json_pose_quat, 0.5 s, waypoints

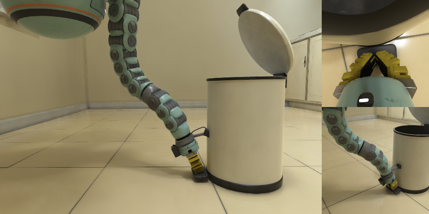R 496 -47 34, 42 0 -91, 0 -100 0, 0. Camera 391 -789 322, -3 99 -10, 100 3 -2
{"arm": {"position": [0.496, -0.047, 0.034], "rotation": [0.001, -0.976, 0.001, -0.216], "gripper": 0.000}}

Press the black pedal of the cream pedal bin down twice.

{"arm": {"position": [0.497, -0.047, 0.025], "rotation": [0.001, -0.976, 0.000, -0.217]}}
